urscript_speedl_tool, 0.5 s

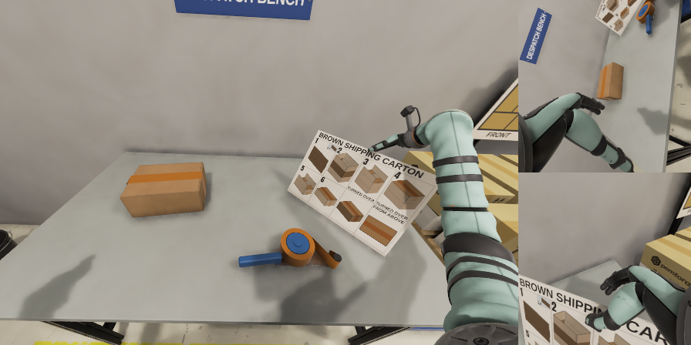R 418 296 531, -61 70 36, 70 27 66, 44, tips 13 11 104, 18 68 105, 4 68 105. L -523 227 42, -31 94 15, -45 0 -89, 81, tips 13 11 103, 18 -89 104, 4 -89 106. Base. Head -18 31. Camera 568, 3 62 78, 100 -4 0

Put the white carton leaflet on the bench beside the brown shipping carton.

speedl(in_tool([-0.021, -0.009, 0.036, 0.00, 0.00, 0.00]), a=5) # right
rq_move(117) # right
set_thumb([0.000, 0.000, 0.000]) # right
set_index([-0.001, -0.003, -0.001]) # right
set_middle([0.000, -0.002, 0.000]) # right
speedl(in_tool([0.000, 0.000, 0.000, 0.00, 0.00, 0.00]), a=5) # left
rq_move(0) # left
set_thumb([0.000, 0.000, 0.000]) # left
set_index([0.000, 0.000, 0.000]) # left
set_middle([0.000, 0.000, 0.000]) # left
set_base([0.000, 0.000, 0.000])
set_head([0.00, 0.00])
